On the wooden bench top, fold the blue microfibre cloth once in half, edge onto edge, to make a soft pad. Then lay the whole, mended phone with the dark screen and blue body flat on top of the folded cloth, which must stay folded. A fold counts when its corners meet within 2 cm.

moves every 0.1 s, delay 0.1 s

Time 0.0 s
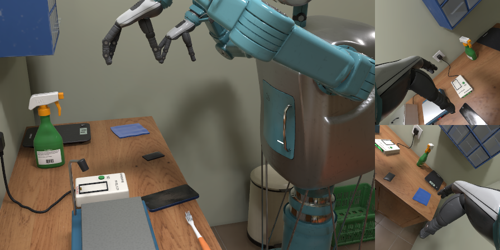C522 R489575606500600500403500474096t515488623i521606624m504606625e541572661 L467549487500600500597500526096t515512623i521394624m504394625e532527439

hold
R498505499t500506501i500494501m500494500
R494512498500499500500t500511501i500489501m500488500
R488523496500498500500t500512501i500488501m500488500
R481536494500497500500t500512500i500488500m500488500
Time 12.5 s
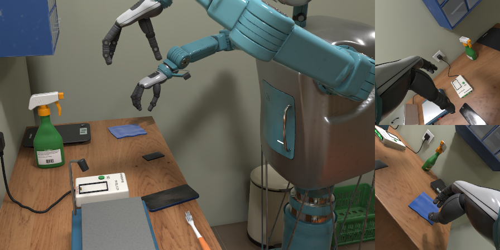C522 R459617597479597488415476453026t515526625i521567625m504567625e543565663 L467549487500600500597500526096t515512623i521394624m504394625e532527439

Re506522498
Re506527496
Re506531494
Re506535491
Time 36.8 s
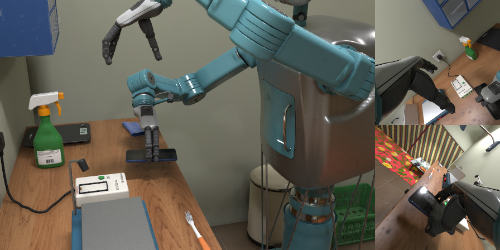C522 R473622511503598480511480403063t517512609i522590628m503590627e501601601 L467549487500600500597500526096t515512623i521394624m504394625e532527439

R489500540501518499500
R489500540501518500500e513496538
R489500540501518500500
R489499540501518500500
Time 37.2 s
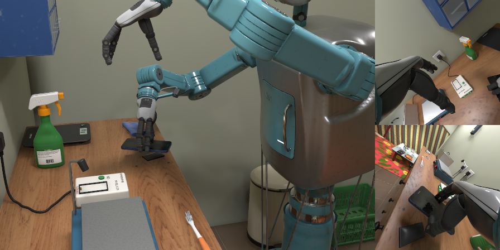C522 R469622526499598481488481403063t517512609i522590628m503590627e507601618 L467549487500600500597500526096t515512623i521394624m504394625e532527439

R490500539501518500500
R490500539501518500500
R489500540500517499500
R489500540500517499500
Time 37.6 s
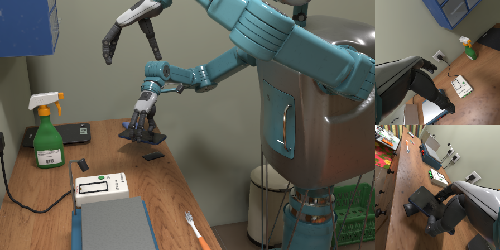C522 R463622546493598483458482411063t517512609i522590628m503590627e515599632 L467549487500600500597500526096t515512623i521394624m504394625e532527439

R489500539501518500500
R489500539501518500500
R489499540501518500500
R489499540501518500500
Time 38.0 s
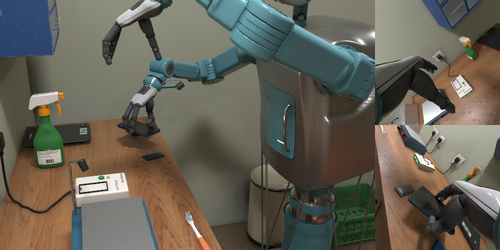C522 R459622561490598486439482423063t517512609i522590628m503590627e522594643 L467549487500600500597500526096t515512623i521394624m504394625e532527439

R489500539501518500500
R490501536501517500500
R491501533501515500500
R492506529501512500500
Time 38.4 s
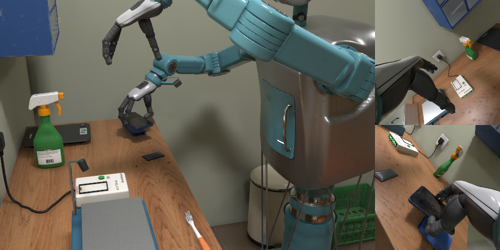C522 R454622578487599490420483442063t517512609i522590628m503590627e529588651 L467549487500600500597500526096t515512623i521394624m504394625e532527439

R493512525501509500500
R495515517501506500500
R497514511
R499510506500501500500
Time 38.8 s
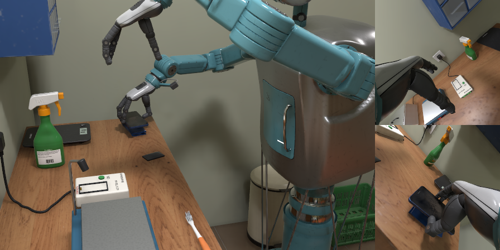C522 R450626590486599493412484456063t517512609i522590628m503590627e532586654 L467549488500600500597500526096t515512623i521394624m504394625e532527439

R500506503
R500503501
hold
hold
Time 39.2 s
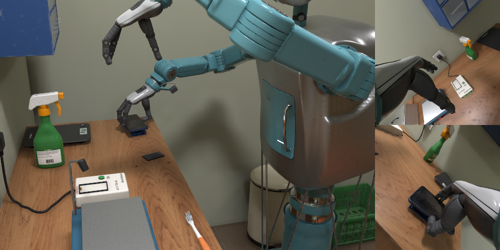C522 R450630592486599493411484457063t517512609i522590628m503590627e533586654 L467549487500600500597500526096t515512623i521394624m504394625e532527439

R500500500
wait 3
R500501500
R500504500
R500505500
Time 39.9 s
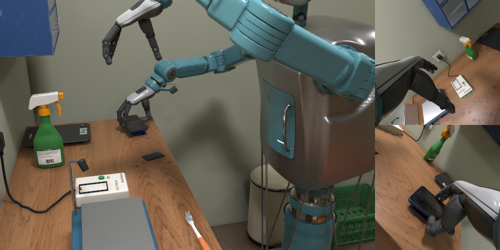C522 R450630592485599493411484457063t517512609i522590628m503590627e533587654 L467549487500600500597500526096t515512623i521394624m504394625e532527439

R500505500
R500505500
R500505499
R500505499
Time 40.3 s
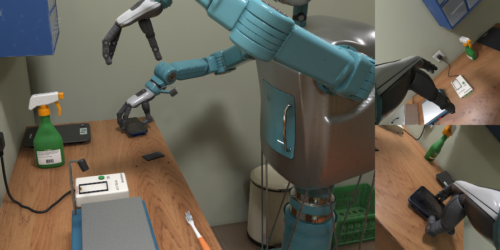C522 R450633592486599493411484457063t517512609i522590628m503590627e534588653 L467549487500600500597500526096t515512623i521394624m504394625e532527439

R500504500
R501505501
R501506501
R500499500
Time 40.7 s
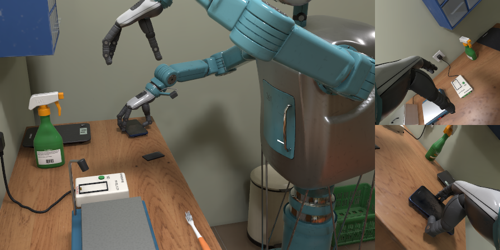C522 R450634592485599493411484457063t517512609i522590628m503590627e534589653 L467549487500600500597500526096t515512623i521394624m504394625e532527439

hold
hold
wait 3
Rt500501500i500503500m500507500
Ri500502500m500515499
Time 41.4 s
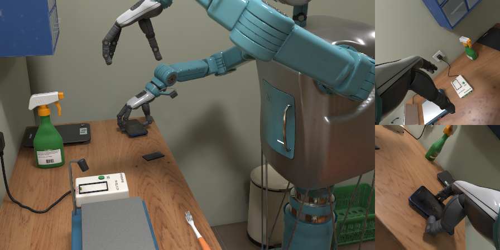C522 R450634592485599493411484457063t517512609i522590628m503590627e534589653 L467549487500600500597500526096t515512623i521394624m504394625e532527439

Rm500515499
Ri499502500m500515498
Ri499501500m500508499
Rm500504500
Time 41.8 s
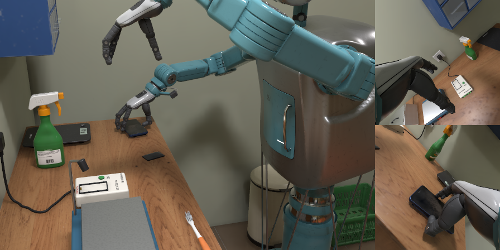C522 R450634592485599493411484457072t517513609i522594627m503606626e534589653 L467549487500600500597500526096t515512623i521394624m504394625e532527439

Rt500499500i501503499m500500501
Ri501504499m500499501
Ri501505499
hold
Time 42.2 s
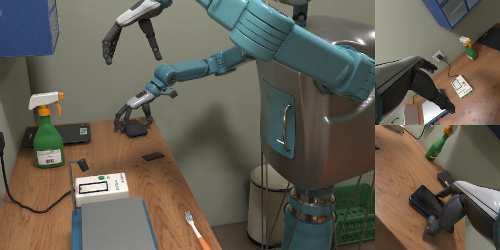C522 R450634592486599493411484457075t518512609i522595627m503610626e534589653 L467549487500600500597500526096t515512623i521394624m504394625e532527439

Ri500505499
Ri500507498m500500499
Ri499508497m501500499
R503497502
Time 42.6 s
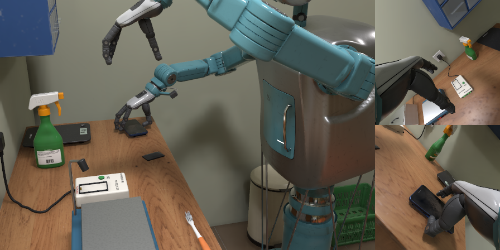C522 R450634592486599493411484457078t517512609i522601626m503609626e534589653 L467549487500600500597500526096t515512623i521394624m504394625e532527439

R505492503
R505481502
R505471502
R508464504
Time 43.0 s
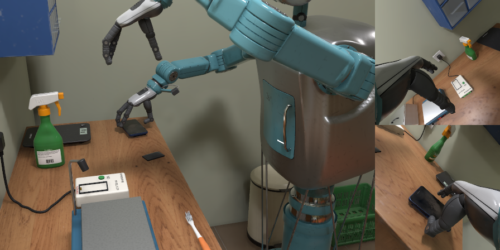C522 R451632593485599493411484457080t517512609i521605624m504609626e535585655 L467549487500600500597500526096t515512623i521394624m504394625e532527439

R512461506
R513464507e506455513
R512470505e508472508
R510476503e509499503
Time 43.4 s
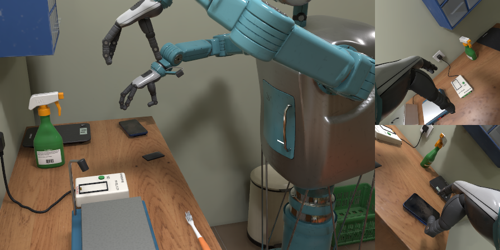C522 R456614595485599493411484457080t517512609i521605624m504609626e536569660 L467549487500600500597500526096t515512623i521394624m504394625e532527439

R509480504e509511501
R506486504e506510500
R504492502
R502496501i500503499
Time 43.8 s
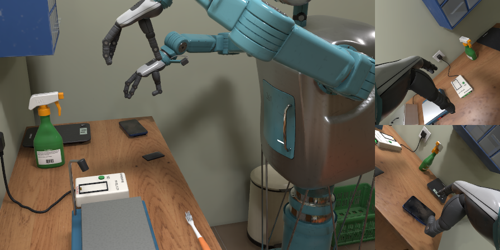C522 R459606597485599493411484457081t517512609i521606624m504609626e540571661 L467549487500600500597500526096t515512623i521394624m504394625e532527439

R501498501
hold
hold
hold
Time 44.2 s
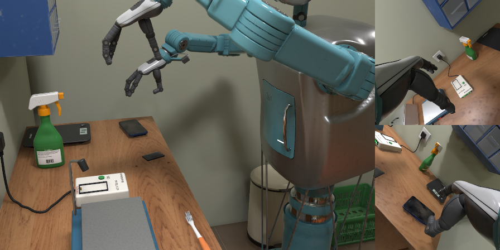C522 R460604597486599493411484457082t517512609i521608623m504609626e540572661 L467549487500600500597500526096t515512623i521394624m504394625e532526439

hold
hold
hold
hold
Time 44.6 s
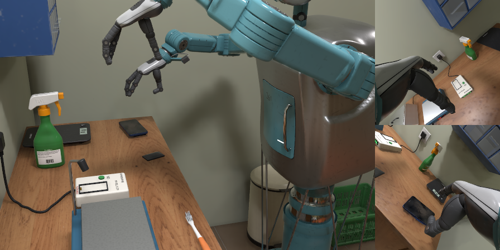C522 R460604597486599493411484457082t517512609i521608623m504609626e540572661 L467549487500600500597500526096t515512623i521394624m504394625e532526439

hold
hold
hold
hold
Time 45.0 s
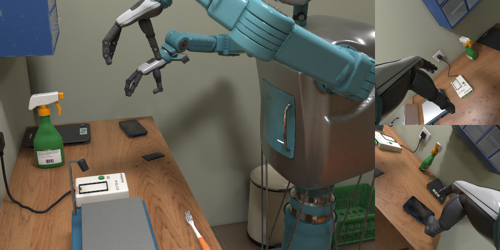C522 R460604597486599493411484457082t517512609i521608623m504609626e540572661 L467549487500600500597500526096t515512623i521394624m504394625e532526439

done
